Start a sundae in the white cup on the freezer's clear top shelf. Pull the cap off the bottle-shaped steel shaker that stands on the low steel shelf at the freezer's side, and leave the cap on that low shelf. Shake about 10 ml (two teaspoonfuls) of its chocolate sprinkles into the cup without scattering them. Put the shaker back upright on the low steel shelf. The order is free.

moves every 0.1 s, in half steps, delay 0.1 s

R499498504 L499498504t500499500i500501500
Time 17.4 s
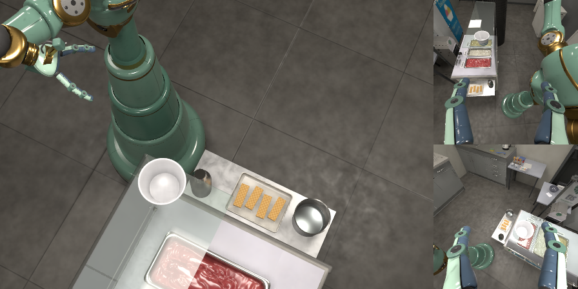C572 R443711349578562499506492401083t500451596i500549597e375735362 L492722439457561433415498553083t500550596i500451597e515746505

R501502504502502501500 Lt500490500i500512500
R504508506506502502500 Lt500488500i500511500
R514518507514506503500 Lt500491502i500514503
R525530509521510505500 Lt500500499i500502500
R537546511529514508500 Lt500501499i500501499
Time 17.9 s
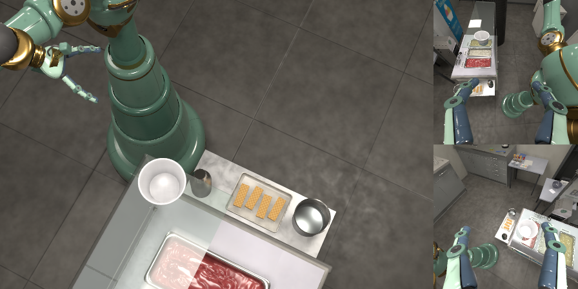C572 R446714350577564501502499400083t500450596i500549597e375736361 L492722439457561433415498553065t500539598i500463598e515746505

R546558514537518509500 Lt500500499
R552566514541518510500 Lt500497500i500500499
R556572515543518511500 Lt500485501i500521499
R555576519544520509500 Lt500498500i500499500
R553580523545520510500
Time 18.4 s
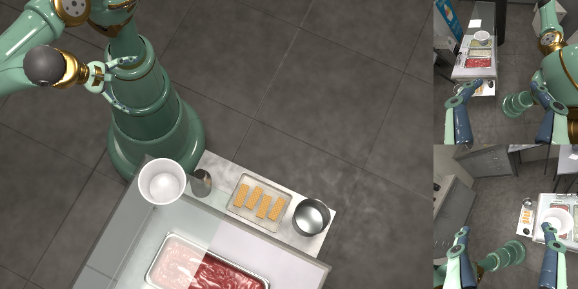C572 R460732352572568514485534407083t500450596i500549597e379739358 L492722439457561433415498553049t500532597i500472597e515746505

R553580525546520508500e517516487 Li500490499
R550582526546520508500
R548584527547520506500 L497504501501500503500t500501500
R543582528545518505500 L498510495502500505500i500499500
R539580528545520503500 L497520484507498509500
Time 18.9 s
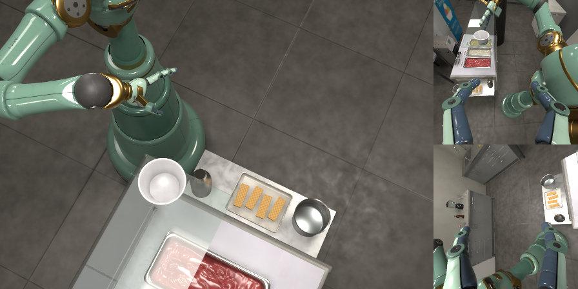C572 R475754359572563529466568435083t500450596i500549597e383745354 L492722438456561434415496553063t500537597i500464597e515746505

R536580530546522501500 L499532474512496515500
R531578528544522501500 L496548463516492520500
R527574526542522500500 L496562450519490524500
R523572525543524498500 L495570443522488522500
R520570522543526498500 L491576440522486522500
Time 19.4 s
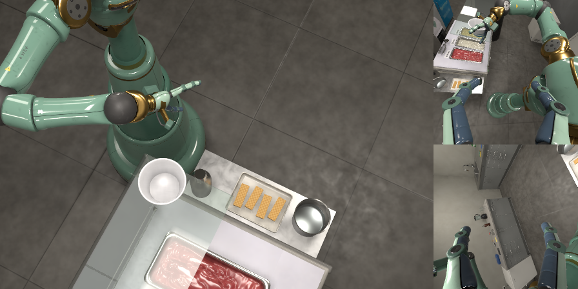C572 R484775366578550538457587476083t500450596i500549597e387751351 L491735428450562439414475545064t500537597i500463597e517751500

R515568518541528497500 L491578442519484517500
R511568517539530497500 L490578444518482515500
R508566513537534496500 L489578445516480510500
R503564510537536496500 L490576450513480507500
R500564506535536495500 L493572453509482503500e500518477
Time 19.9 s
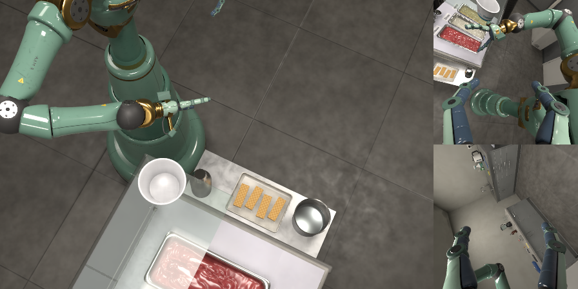C572 R489794369589533530459588523083t500450596i500549597e389760350 L489756411451565442414456525064t500537597i500463597e518759491

R499564504533538497500 L494568456506482500500
R495562502533540497500 L496568456503482497500
R491562501531540496500 L497568459501484496500
R487562502531540496500 L499568460498484493500
R487558502530542498500 L502570458495486490500
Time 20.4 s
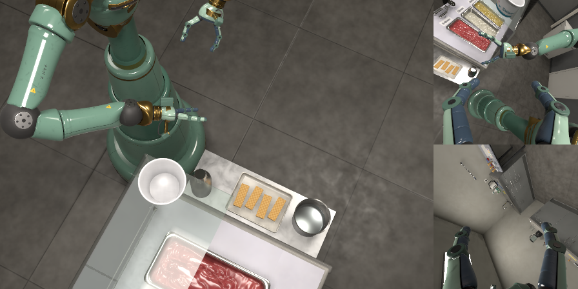C572 R488811369597524505478576561083t500450596i500549597e391772351 L489776398461568438410456509064t500537597i500463597e517764485

R484556503529542497500e507552515 L502574458494488487500
R484554503529542497500 L502576458491490484500
R483550505529542497500 L502576458488492479500
R483546507529542495500 L501578460487496476500
R483544507527542495500 L498580463486500474500
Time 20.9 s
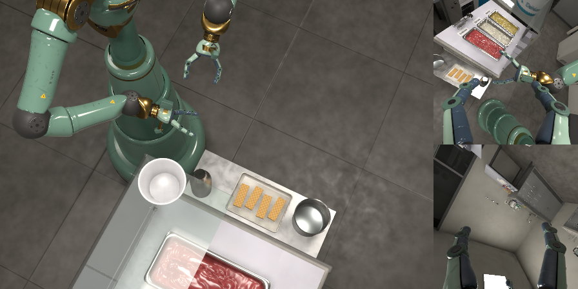C572 R484826369593524474509556583083t500450596i500549597e392786356 L490796385477567430404471503064t500537597i500463597e515774478

R482542509527540495500 L495580466485504471500
R481540510527540495500 L495572471485506471500
R481538510530540494500 L495560477488508475500
R483536511530540492500 L495544485490506481500
R483534511529540491500 L494528492494504487500
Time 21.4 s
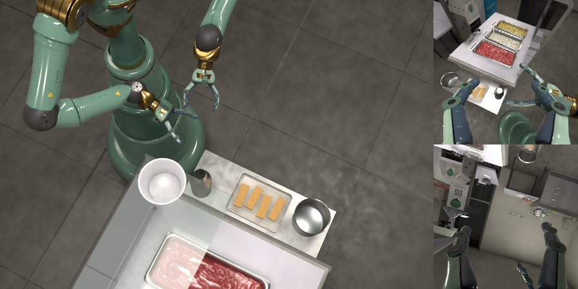C572 R479838370580530448544531585083t500450596i500549597e392800366 L489816377489562422401495510064t500537597i500463597e509785472

R483532513529540491500 L494514498496504492500
R483530513529540491500 L497504501
R485526512526536492500
R488520511522530493500
R491516507515522495500
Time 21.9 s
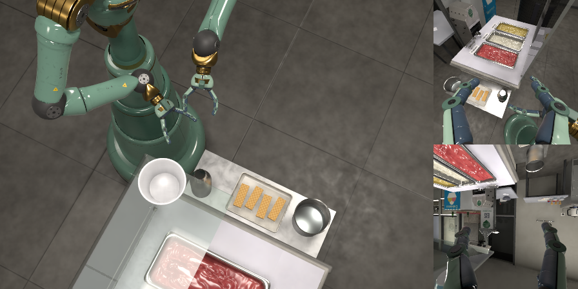C572 R475846372561540432573506568083t500450596i500549597e393810377 L488818375490560421401500512064t500537597i500463597e508788471

R494510506510514497500
R496504505505508498500
hold
R497498501500500500500
hold
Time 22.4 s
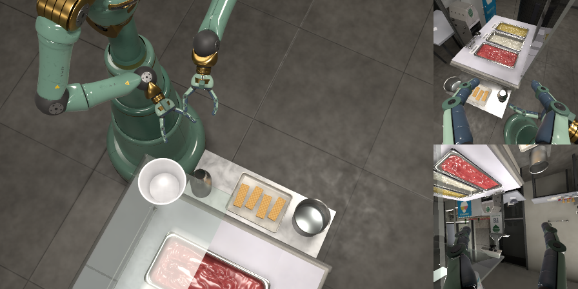C572 R474848373555544429579500561083t500450596i500549597e393813381 L488818375490560421401500512064t500537597i500463597e508788471

R499498504
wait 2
R498496506 L498498506
hold
L498498506
hold
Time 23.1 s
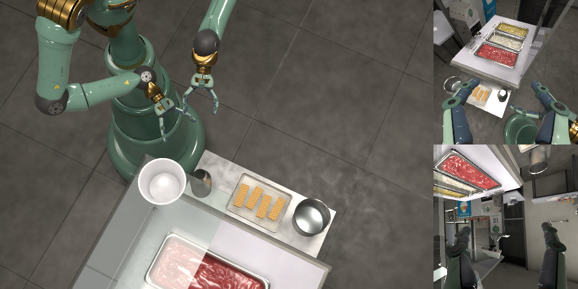C572 R474848373555544429579500561083t500450596i500549597e393813381 L488818376490560421401500512064t500537597i500463597e508788471

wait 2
R499502504 L497502503
R499508504e502512501 L497508503e501510498
R499516504e498522506 L499516504e498522499
R499524502e497532509 L499522504e498530499
R499530502e497538509 L499530504e498536499
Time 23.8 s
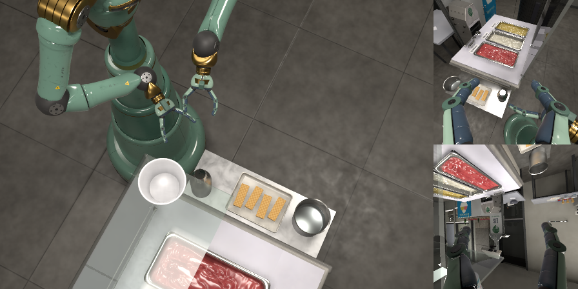C572 R474850373555544429579500561083t500450596i500549597e393815382 L488821376490560421401500512064t500537597i500463597e507790471

R499538504e497544509 L499538504e498544499
R499544504e499546510 L499544502e496548499
R499550504e498546512 L499550502e496550499
R499548502e499546510 L497548503e496548499
R499540502e497544508 L497540503e498546499
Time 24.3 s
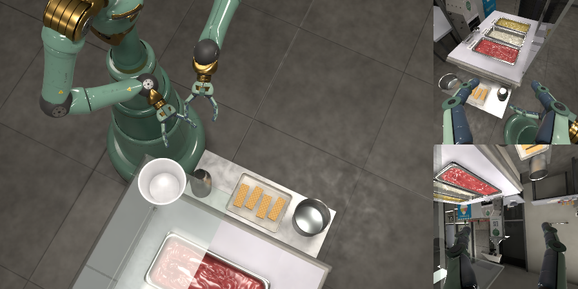C572 R474862373555544429579500561083t500450596i500549597e392827385 L488832376490560421401500512064t500537597i500463597e507802471

R499540502e498544506 L499540504e498544499
R499542504e500544506 L499542504e500544500
R497538503e498544506 L499538502e501542498
R497538501e498544506 L499538502e501542498
R499542502e500544506 L499540504e500544500
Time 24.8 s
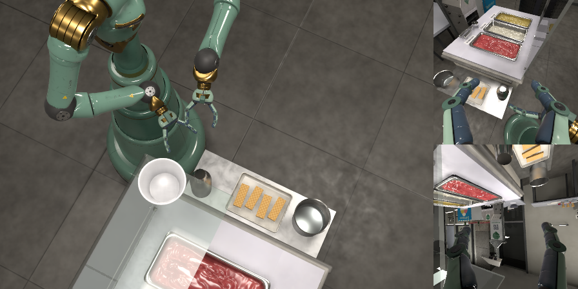C572 R474873373555544429579500561083t500450596i500549597e391839387 L488844376490560421401500512064t500537597i500463597e506815471

R499540502e501544504 L499540504e500544500
R499540504e501544504 L499540504e500544500
R499540504e501544504 L497540501e501544498
R499542502e500544506 L497542501e499544497
R499540502e500542506 L499540504e500544500
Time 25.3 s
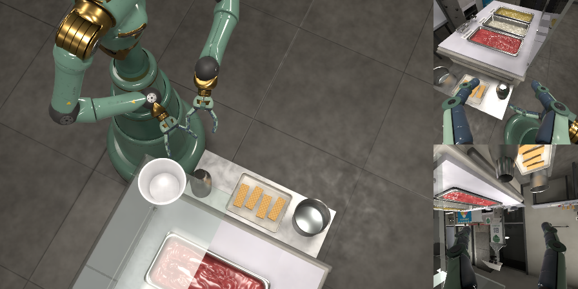C572 R474885373555544429579500561083t500450596i500549597e391851388 L488855376490560421401500512064t500537597i500463597e506827472

R499538504e499542504 L499538504e500542500
R499538504e499542504 L499538504e501542498
R497538501e499542504 L499536502e501542498
R497540501e499542504 L499540502e501544498
R499538502e501544504 L497540501e501544498
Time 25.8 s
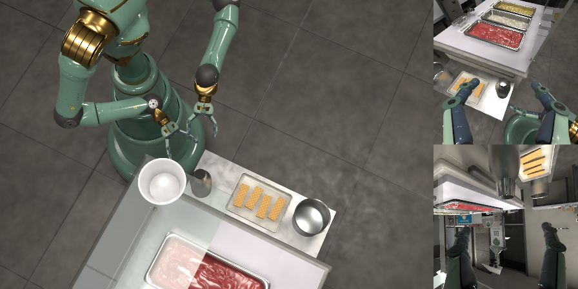C572 R474896373555544429579500561083t500450596i500549597e390862390 L489866376490560421401500512064t500537597i500463597e506839472

R499540502e501544504 L497540503e501544498
R499542502e500544506 L499540504e500544500
R499538502e500542506 L499540504e500544500
R499536502e501542504 L499538502e501542498
R499538502e501542504 L499538502e501542498
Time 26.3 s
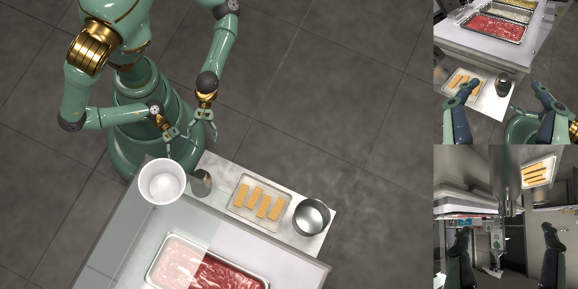C572 R474907373555544429579500561083t500450596i500549597e390874391 L488878376490560421401500512064t500537597i500463597e506851472

R499542504e500542506 L499540502e501544498
R499538504e498542506 L499538504e503542499
R497540501e500542506 L499540504e503544499
R499538502e500542506 L499538502e501544498
R499538502e499542508 L497538501e501544498
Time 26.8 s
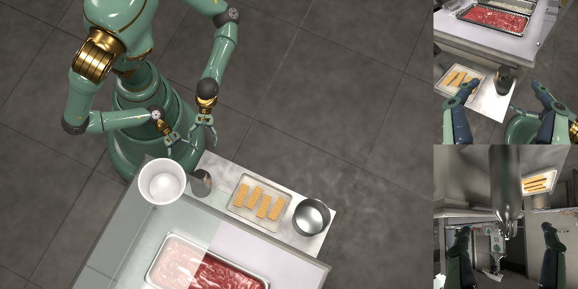C572 R474918373555544429579500561083t500450596i500549597e389885393 L488889376490560421401500512064t500537597i500463597e506863472

R499538502e499542508 L497538501e501544498
R499536502e499542508 L499536502e503544499
R499530502e497542508 L499528502e504540499
R499522502e497536508 L499522504e505534498
R499514502e497524509 L499514504e503522499
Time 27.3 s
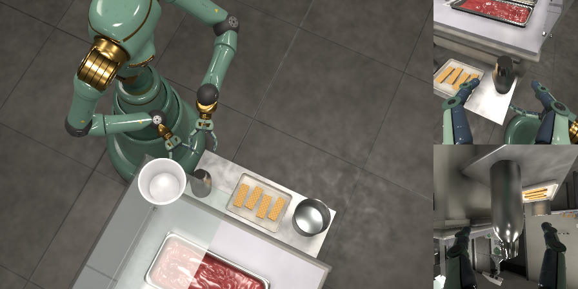C572 R474928373555544429579500561083t500450596i500549597e389896395 L488899376490560421401500512064t500537597i500463597e507875471

Re499510510
hold
hold
hold
hold
R503502497 L498506495
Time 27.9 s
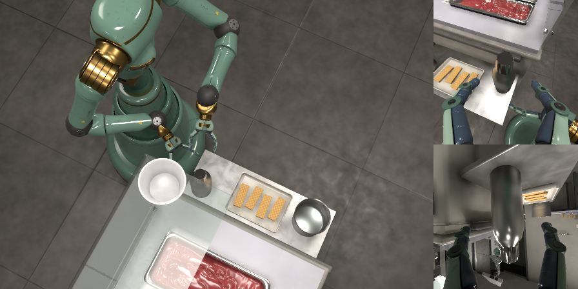C572 R474930373555544429579500561083t500450596i500549597e389899397 L488900376490560421401500512064t500537597i500463597e507877471

R508506490 L498510487
R515512482 L500518477
R522516474 L501526466
R529518466 L501532462500498500500
R532518464 L499532460
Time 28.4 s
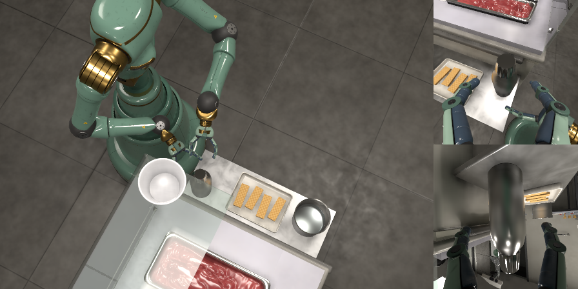C572 R477933369555544429579500561083t500450596i500549597e392900395 L489905371490560421401500512064t500537597i500463597e505878467

R528516468 L496528463
R525512471 L495524466
R519506475 L495522473
R515504480 L497518478
R511502487 L497512484
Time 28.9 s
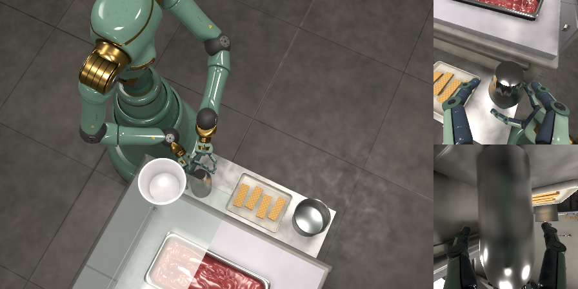C572 R485937360555544429579500561083t500450596i500549597e400902391 L488912361491561421401500512064t500537597i500463597e499879457

R506500494 L499506491
hold
hold
hold
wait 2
R498500499
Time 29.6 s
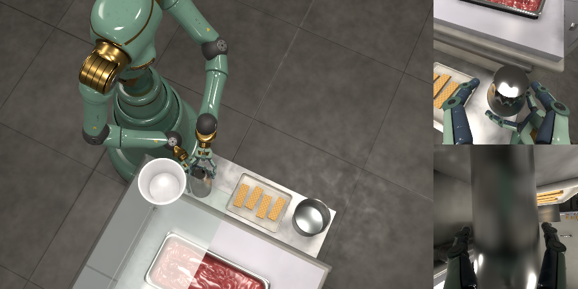C572 R486937358555544429579500561083t500450596i500549597e402902390 L488914358491560421401500512064t500537597i500463597e498879454

hold
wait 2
Rt500505500i500495500 Lt500495500i500505500
hold
Rt500505500 Li500505500
Rt500504500i500496500 Li500505500
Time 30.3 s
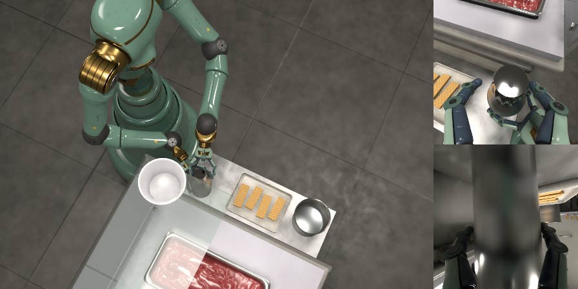C572 R486937358555544429579500561078t500455597i500544597e402902390 L488914358491560421401500511055t500533597i500467597e498879454

Rt500504500i500496500 Li500505500
Ri500496500 Lt500504500i500505500
Rt500503500i500501500 Li500505500
Li500505500
Rt500503500 Li500505500
Rt500505501i500488502 Li500505500
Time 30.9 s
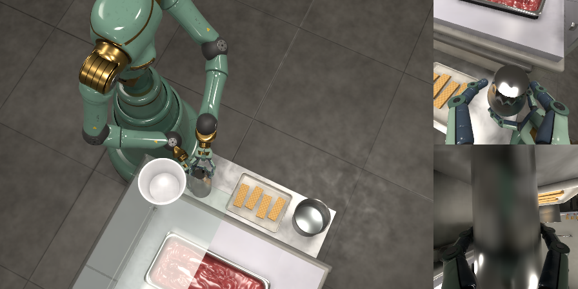C572 R486937358555544429579500561072t500460597i500543597e402902390 L488914358491560421401500511051t500536597i500474597e498879454

Rt500518501i500467499 Li500505500
Rt500531496i500452489 Li500505500
Rt500534494i500451486 Li500505500
Rt500535493 Li500505500
Lt500493500i500505499
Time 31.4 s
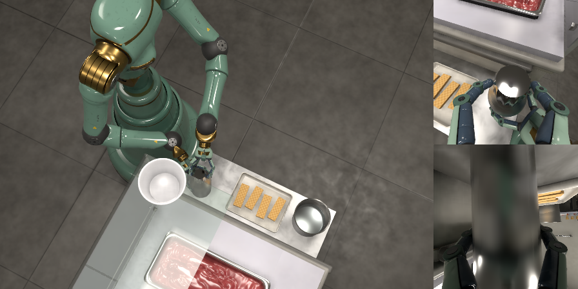C572 R486937358555544429579500561065t500462597i500539597e402902390 L488914358491560421401500511045t500536597i500480597e498879454

Rt500533494 Lt500482498i500518493
Ri500452486 Lt500472494i500531483
Lt500467489i500538472
Lt500468490i500538473
Lt500467489i500539472
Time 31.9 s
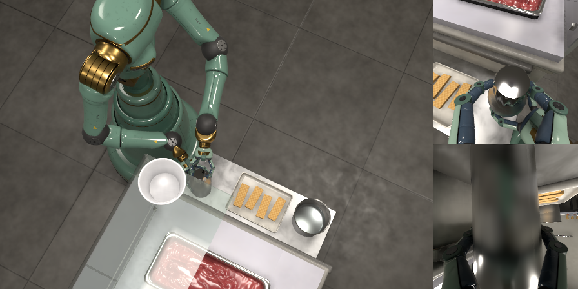C572 R486937358555544429579500561065t500462597i500539597e402902390 L488914358491560421401500511038t500530596i500482596e498879454

Lt500468489
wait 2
L499496504
L499492504
L499484504
R499498502 L499474504
L500466506
